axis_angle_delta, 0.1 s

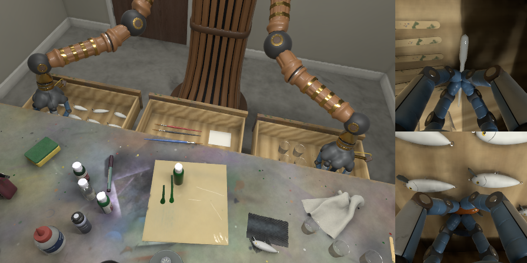R 790 -603 20, 23 0 -97, 69 70 17, 15, tips 0 -18 174, 18 -7 174, -4 17 174, -18 3 174. L 792 586 22, 26 0 -97, 69 70 18, 4, tips 0 12 176, 11 0 176, 1 -12 176, -11 1 175. Camera 1433 115 985, -61 -7 -79, -20 98 6

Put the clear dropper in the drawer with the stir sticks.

right position: 0.0 0.0 0.0; gripper: 4.8; thumb: 0.0 -1.7 0.5; index: 1.7 0.4 0.4; middle: 0.4 1.8 0.5; ring: -1.8 -0.3 0.5
left position: 0.0 0.0 0.0; rotation: 0.90 -0.37 0.22 0.1; gripper: 2.9; thumb: 0.0 1.3 0.3; index: 1.2 0.0 0.2; middle: -0.1 -1.4 0.3; ring: -1.5 -0.1 0.3
